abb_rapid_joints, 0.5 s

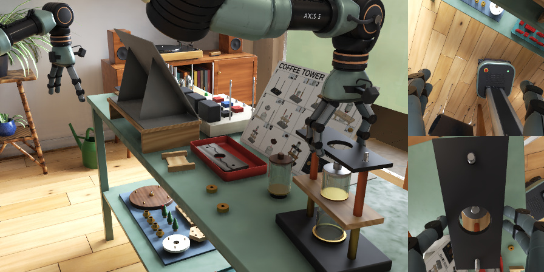R joints 11 53 66 53 -85 -166, 427 -617 228, 1 1 -100, -83 55 0, 79, tips 0 -50 145, 12 46 147, -12 46 147. L joints -4 0 111 0 -106 90, 389 238 193, 0 0 -100, 0 -100 0, 126, tips 0 75 145, 12 -74 147, -12 -74 147. Torso joints 940. Base. Camera -304 -889 525, 72 60 -36, 64 -77 0
T_ROB_R: MoveAbsJ [10.6,53.0,65.8,52.7,-85.4,-165.7], vmax, fine, tool0;
T_ROB_R: g_MoveTo 78.9;
T_ROB_R: Set_thumb [0.0,-49.7,145.5];
T_ROB_R: Set_index [11.5,46.3,147.1];
T_ROB_R: Set_middle [-11.5,46.2,147.0];
T_ROB_L: MoveAbsJ [-4.1,0.3,110.5,0.3,-106.4,90.1], vmax, fine, tool0;
T_ROB_L: g_MoveTo 126.1;
T_ROB_L: Set_thumb [0.0,75.1,145.4];
T_ROB_L: Set_index [11.5,-74.1,146.5];
T_ROB_L: Set_middle [-11.5,-74.1,146.5];
Set_torso [940.4];
Set_base [0.0,0.0,0.0];

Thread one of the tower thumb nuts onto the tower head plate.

T_ROB_R: MoveAbsJ [10.6,52.9,65.8,52.7,-85.4,-165.8], vmax, fine, tool0;
T_ROB_R: g_MoveTo 101.3;
T_ROB_R: Set_thumb [0.0,-59.7,145.7];
T_ROB_R: Set_index [11.5,57.6,147.1];
T_ROB_R: Set_middle [-11.5,57.5,147.0];
